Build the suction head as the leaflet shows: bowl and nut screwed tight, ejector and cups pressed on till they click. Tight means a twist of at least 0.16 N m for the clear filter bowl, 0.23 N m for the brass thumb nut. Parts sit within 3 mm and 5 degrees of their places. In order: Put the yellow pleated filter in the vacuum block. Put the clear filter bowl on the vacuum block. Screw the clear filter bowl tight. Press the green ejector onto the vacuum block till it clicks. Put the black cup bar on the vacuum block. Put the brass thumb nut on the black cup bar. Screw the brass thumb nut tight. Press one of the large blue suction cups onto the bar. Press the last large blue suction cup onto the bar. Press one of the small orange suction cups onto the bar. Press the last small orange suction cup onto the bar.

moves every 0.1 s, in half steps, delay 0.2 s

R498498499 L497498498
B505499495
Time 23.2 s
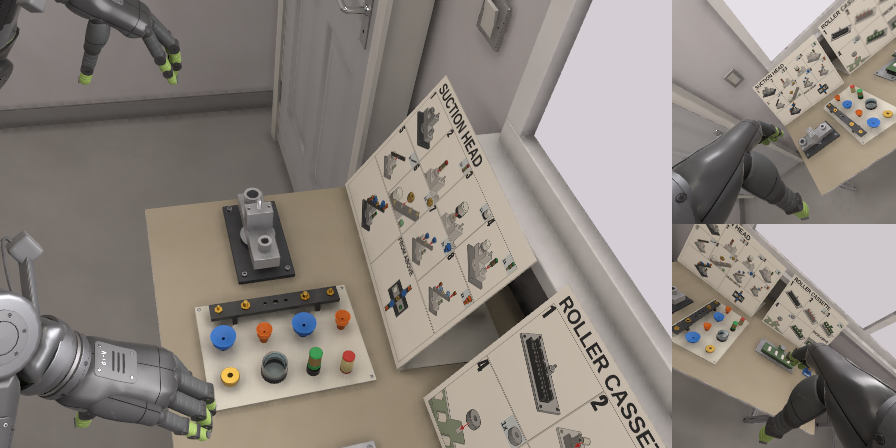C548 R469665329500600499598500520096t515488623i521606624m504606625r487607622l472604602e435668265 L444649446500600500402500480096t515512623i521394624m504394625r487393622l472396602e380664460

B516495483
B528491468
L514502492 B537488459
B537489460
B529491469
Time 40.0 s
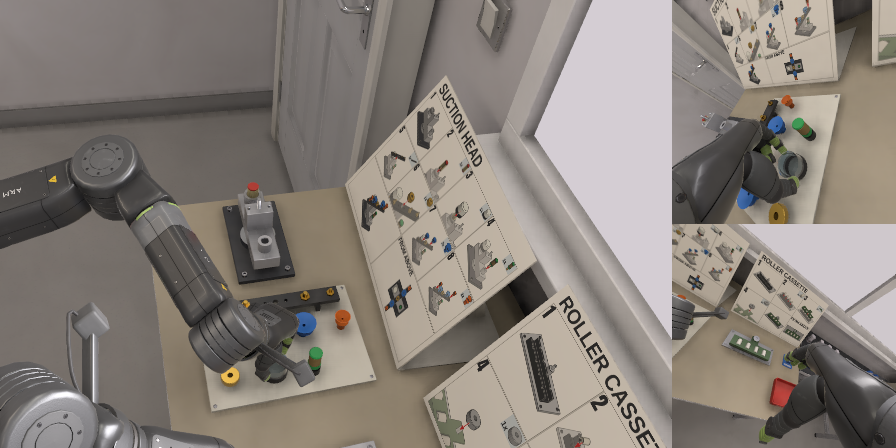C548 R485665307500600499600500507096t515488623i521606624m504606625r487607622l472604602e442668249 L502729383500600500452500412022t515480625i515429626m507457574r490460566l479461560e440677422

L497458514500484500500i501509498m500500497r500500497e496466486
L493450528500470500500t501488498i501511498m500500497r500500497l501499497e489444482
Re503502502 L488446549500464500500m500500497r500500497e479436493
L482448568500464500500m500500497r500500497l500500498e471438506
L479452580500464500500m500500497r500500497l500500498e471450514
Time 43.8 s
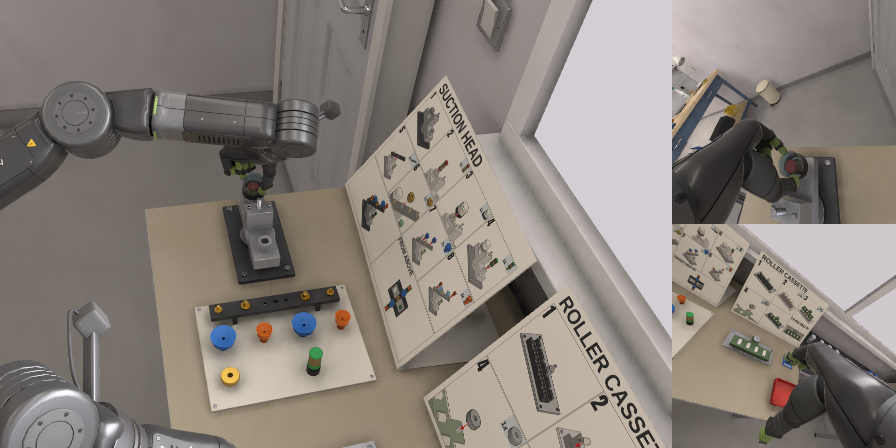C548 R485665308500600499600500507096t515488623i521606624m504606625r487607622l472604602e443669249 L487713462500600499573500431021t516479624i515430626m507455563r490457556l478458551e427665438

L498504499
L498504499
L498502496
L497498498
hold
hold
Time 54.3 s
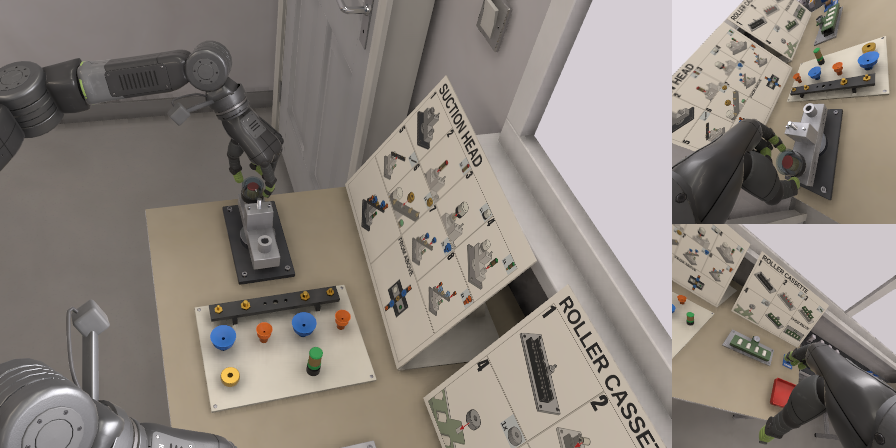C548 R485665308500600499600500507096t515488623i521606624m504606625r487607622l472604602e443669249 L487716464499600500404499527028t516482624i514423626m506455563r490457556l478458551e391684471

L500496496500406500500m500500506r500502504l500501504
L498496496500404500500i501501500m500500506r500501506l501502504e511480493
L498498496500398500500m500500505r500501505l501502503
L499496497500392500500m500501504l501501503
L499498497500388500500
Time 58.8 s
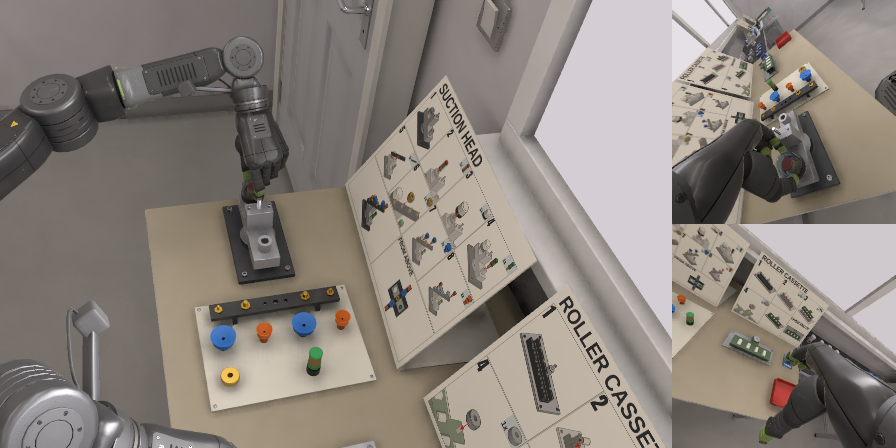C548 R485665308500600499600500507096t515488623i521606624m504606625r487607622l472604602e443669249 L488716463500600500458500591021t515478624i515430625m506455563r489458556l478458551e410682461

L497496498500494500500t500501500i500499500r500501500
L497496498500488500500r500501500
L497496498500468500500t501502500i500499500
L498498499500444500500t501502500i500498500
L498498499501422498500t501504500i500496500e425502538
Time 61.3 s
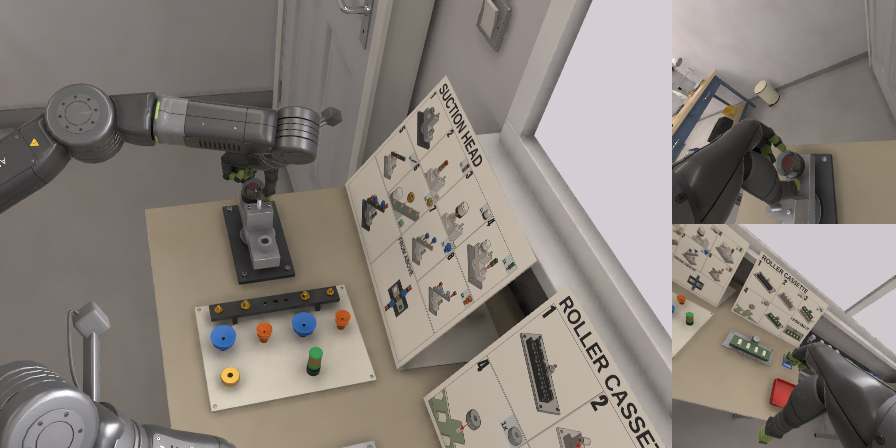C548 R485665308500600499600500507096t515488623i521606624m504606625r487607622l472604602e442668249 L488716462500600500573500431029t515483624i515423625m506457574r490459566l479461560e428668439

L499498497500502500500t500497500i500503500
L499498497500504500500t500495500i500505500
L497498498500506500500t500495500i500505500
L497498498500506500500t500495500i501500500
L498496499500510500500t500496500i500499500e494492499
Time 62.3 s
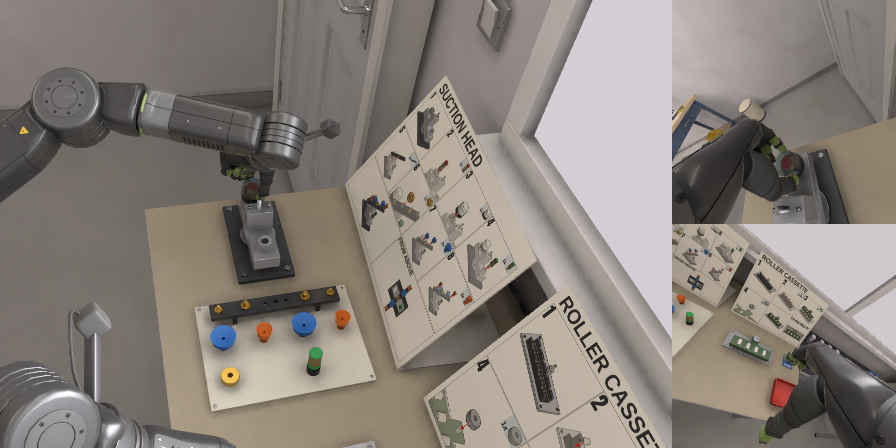C548 R485665308500600499600500507096t515488623i521606624m504606625r487607622l472604602e443669249 L487716462500600500538500407020t516477624i515428625m506457573r490459565l479461559e418664447

L499496497498612499500t500487497m500500497r500500497l501499497e415536576
L499496497500610500500i501511498m500500497
L498496499501610498500i501512498m500500497r500500497
L498496499499608497500t499489498m500500497r500499497l500500498
L498496499498606499500
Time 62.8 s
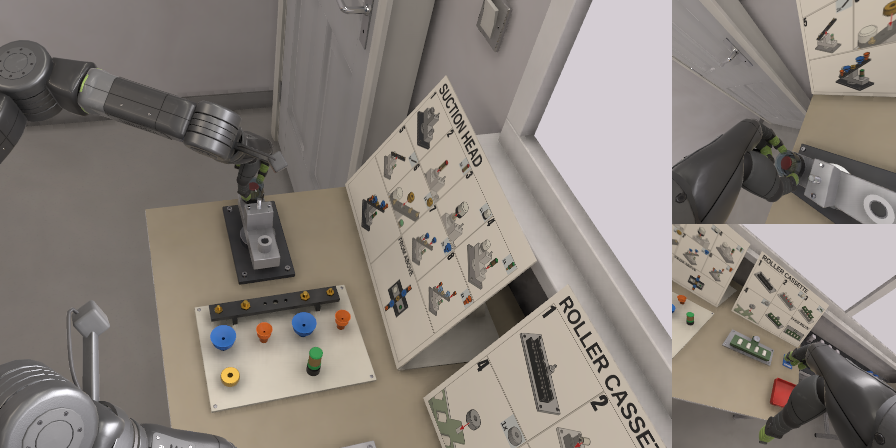C548 R485665308500600499600500507096t515488623i521606624m504606625r487607622l472604602e443669250 L487716462499600500439499420019t516477624i515428625m506457568r490460560l479460555e396672465

L498496499498600499500m500500497r500499497l500500498e463530520
L498496499498596499500
L498496499498592499500
L498496499498590499500t500488497m500499498r500499499l500499499
L498496499500590500500
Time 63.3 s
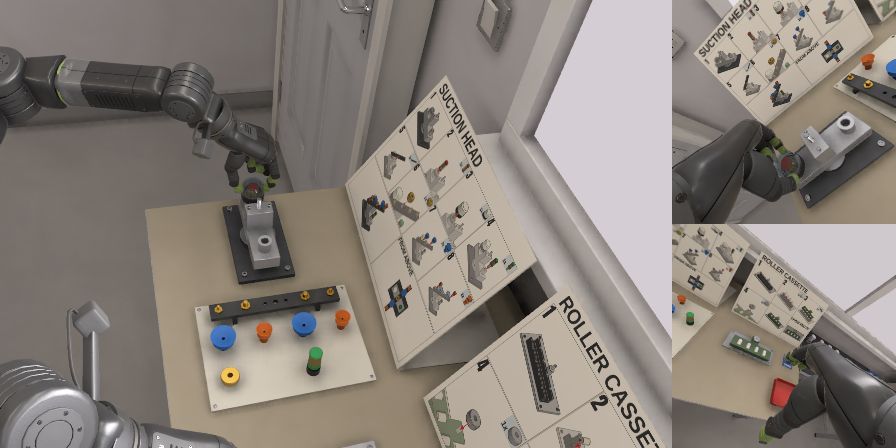C548 R485665308500600499600500507096t515488623i521606624m504606625r487607622l472604602e443669249 L487716463499600500400499502019t515477624i514429625m506457564r490459557l479460552e387680471

Re503500499 L498494499500594500500e555514485
L499496497500600500500
L499496497498596499500
L499494497498588499500t498489498m500499500r499499499l500499499
L499496495500558500500
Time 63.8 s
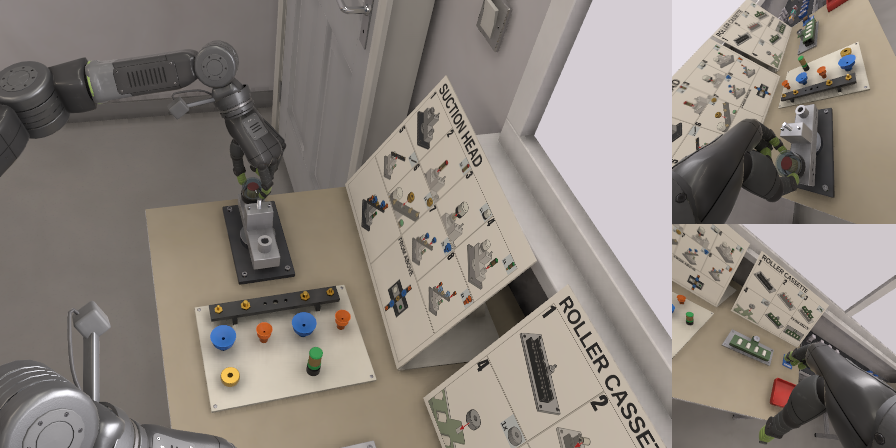C548 R485665308500600499600500507096t515488623i521606624m504606625r487607622l472604602e443669249 L488716463500600501437500577020t517477624i515429625m506455563r490458556l478459551e401683466

L499496495500524500500
hold
Lt497487497
L498496496501500503500t498489498i502509498
L498496496501498503500t499495499i501504499
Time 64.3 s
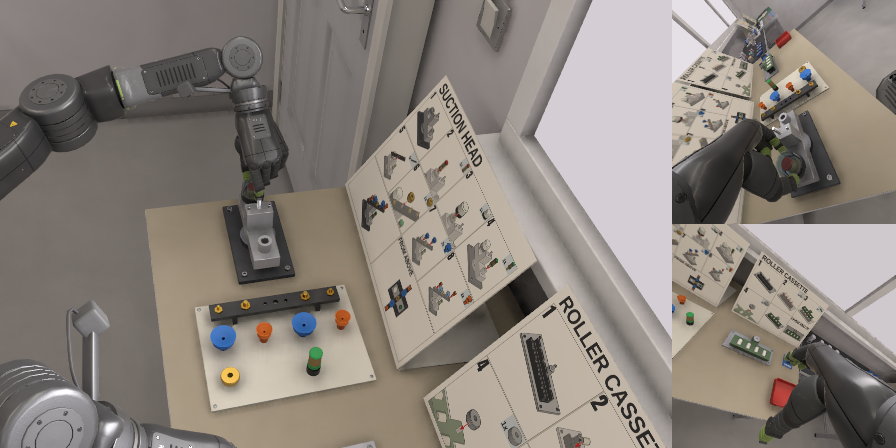C548 R485665308500600499600500507096t515488623i521606624m504606625r487607622l472604602e443669249 L488716463501600500458500591021t516478624i515429625m506455563r490457556l478458551e410682461

L499496497502496501500t501500500i500499500
L498496499500494500500t501501500
L497496498500492500500t501502500i500498500
L498498496500474500500t500502500i499498500
L498498499500450500500t500504500i500495500m500500501
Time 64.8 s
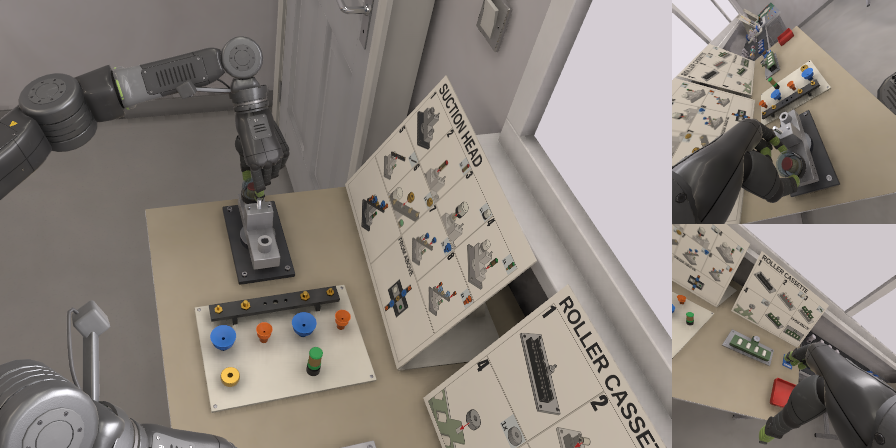C548 R485665308500600499600500507096t515488623i521606624m504606625r487607622l472604602e443669249 L488716463500600500455500589024t516480625i515427626m506455563r490457556l478458551e409682462

L496498500500426500500t500504500i500496500m500501505r500501502l500501501e427500539
L497496498501408498500t499502500m500501506r500502506l501502505
L498496496501404498500m500500506r500502505l501503505
L499498497501404498500m500500506r501502504l501501506
L501498498500406500500m500501505r501502504
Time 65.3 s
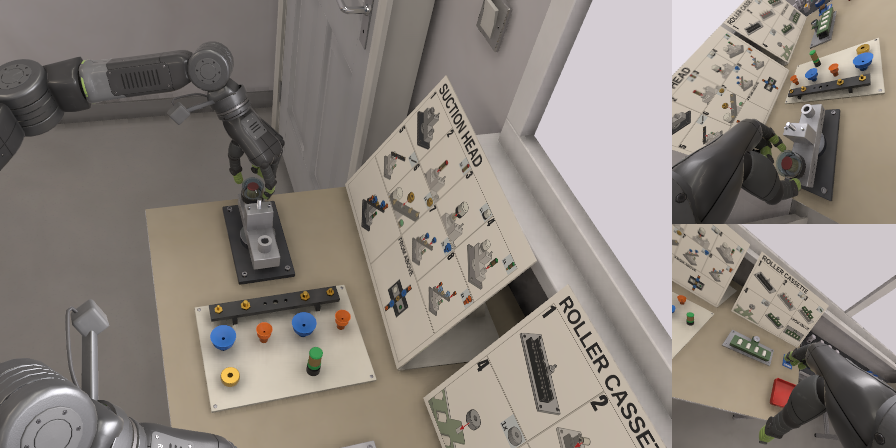C548 R485665308500600499600500507096t515488623i521606624m504606625r487607622l472604602e442669249 L487716463499600501405499531030t515484625i515423625m506455569r490459561l478461555e391683470

L499498497498406499500m500501504e488488500
L498498496498406499500r500500502l500500502
L498496496501400498500r499500502
L499496497502394501500r499499501e551468476
L499496497502388501500r500499501
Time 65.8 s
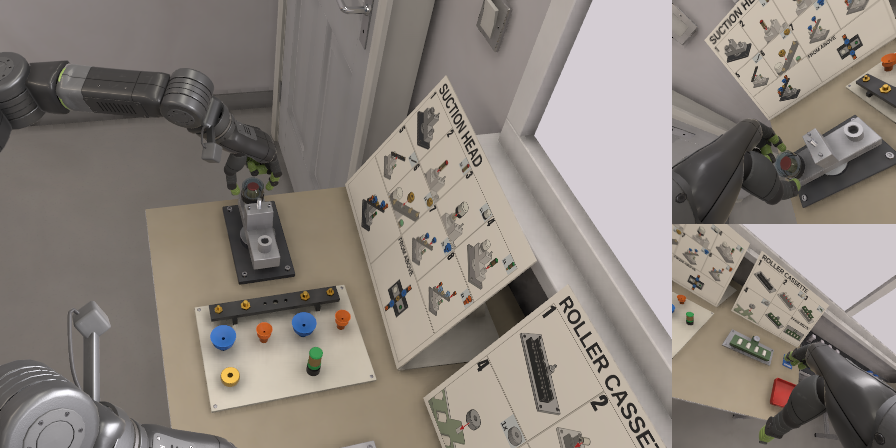C548 R485665308500600499600500507096t515488623i521606624m504606625r487607622l472604602e443669249 L487716463500600500416500445029t515484625i515423625m506456574r490461565l478461559e389680470

L498494499502386501500r500499501e580458453
L498496499500388500500
L498496499500388500500
L498498496499388502500e593486431
L498500496498388503500e591486421
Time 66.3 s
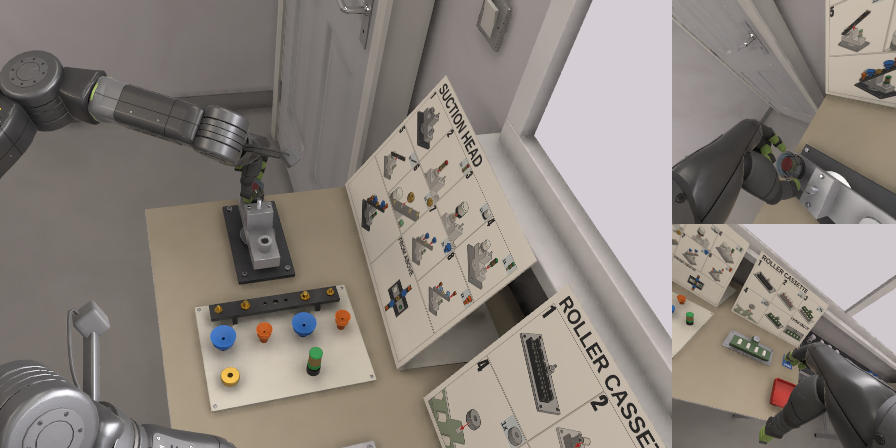C548 R485665308500600499600500507096t515488623i521606624m504606625r487607622l472604602e443669249 L487716463501600500495500400029t515484625i515423625m506456574r490460566l478461559e409672459

L496500495500396504500e582490418
Re501500498 L496498495501410503500e571484416
L498494496500444500500e546486436
L498492499501478498500
hold
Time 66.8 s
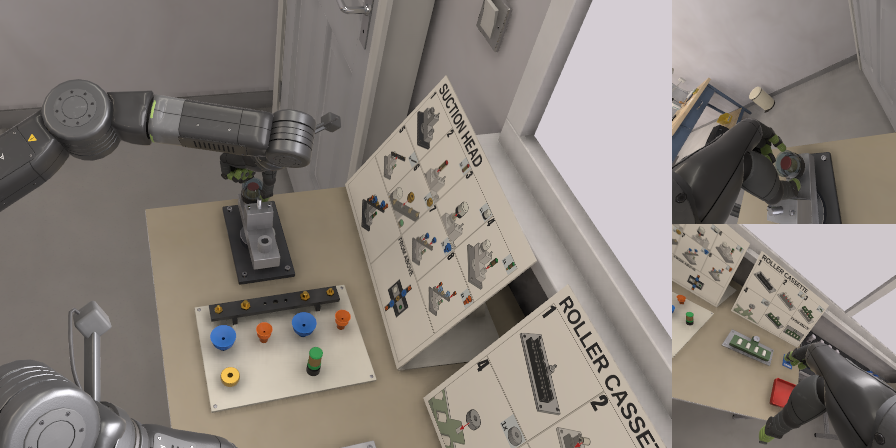C548 R485665308500600499600500507096t515488623i521606624m504606625r487607622l472604602e442668249 L488716462500600500571500430029t515484625i515423625m506456574r490460566l478461559e427668440

L498498499
Lt500498500i500502500
L498498496500504500500t500495500i500505500
L498498496500506500500t500495500i500505500
L497498498500506500500t500495500i500505500
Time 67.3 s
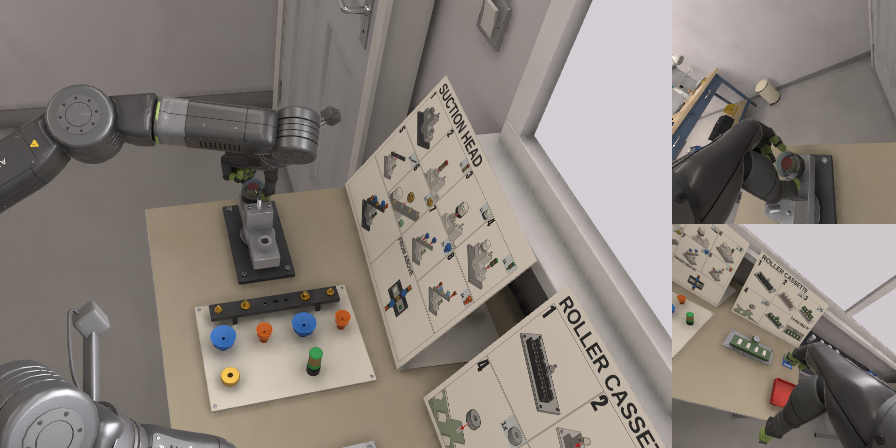C548 R485665308500600499600500507096t515488623i521606624m504606625r487607622l472604602e442669249 L488716462500600500572500430025t515481625i515426626m506456574r490460566l478461559e427668439

L498498499500508500500t500495500i500501500
L499498497500526500500t500495500
L499496497500550500500t500497499i501505499
L498496499500578500500t500494498i501511498m500500498r500500498l501500499e442472545
L498496499500600500500t500491497i502515497m500500497r500500497l501500497
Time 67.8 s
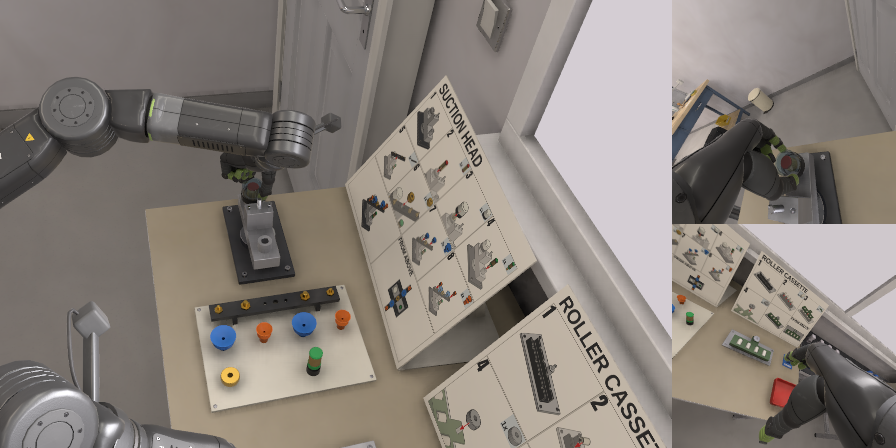C548 R485665308500600499600500507096t515488623i521606624m504606625r487607622l472604602e442669249 L488716462500600500549500413021t515477625i515426626m506456574r490460566l478461559e423666443

L497498498498608499500m500500497e418502571
L498498496498610499500t501489498m500500497r500500497e418540580
L498496496500610500500m500500497r500500497l501500498
L499496497500610500500m500500497l501500498
L499496497498610499500i501512498m500500497r500500497l500500498
